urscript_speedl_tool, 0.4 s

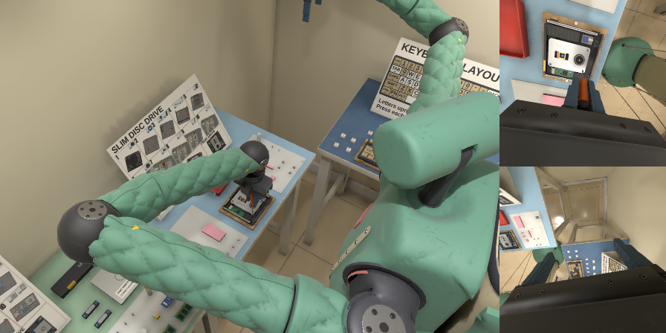R 215 753 1289, 0 100 0, 44 0 90, 110. L 15 1080 738, 0 100 0, 84 0 -54, 15. Camera 1978, 0 78 63, 100 0 0

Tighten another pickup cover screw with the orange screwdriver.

speedl(in_tool([0.000, 0.000, 0.000, 0.00, 0.00, 0.00]), a=5) # right
rq_move(0) # right
speedl(in_tool([0.000, 0.002, -0.012, 0.00, 0.01, -0.52]), a=5) # left
rq_move(234) # left
